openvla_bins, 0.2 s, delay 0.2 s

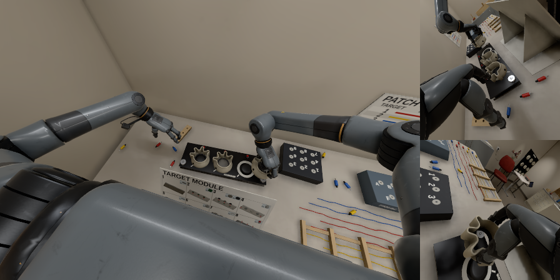R 256 119 653, 0 53 85, 45 76 -47, 79, tips 16 -3 123, 28 95 127, 6 90 125, -14 43 57. L -215 -12 696, -1 54 84, -98 -17 9, 96, tips 17 11 122, 29 -104 124, 6 -104 125, -13 -40 67. Base. Head 17 57. Camera 757, 0 -54 -84

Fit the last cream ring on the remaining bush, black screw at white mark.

115 124 131 128 113 105 171 128 128 128 128 128 128 128 128 128 128 128 128 128 128 128 128 128 128 255 128 128 128 128 128 128 128 128 128 128 128 128 128 128 128 128 128
